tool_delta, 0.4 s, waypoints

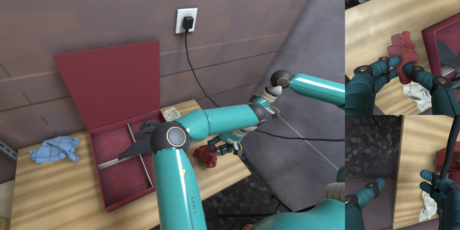R 371 570 462, -26 95 -18, -77 -32 -55, 59, tips 0 -39 146, 12 38 147, -12 38 147. L 223 597 340, -27 96 -1, -96 -27 -1, 3, tips 0 10 144, 12 -10 146, -12 -10 146. Base. Camera 1447, 6 75 65, 100 -8 0

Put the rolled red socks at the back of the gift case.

R500500499500500500501t500500500i500500500m500500500 L508449512522500500497t500495498i500505498m500503498
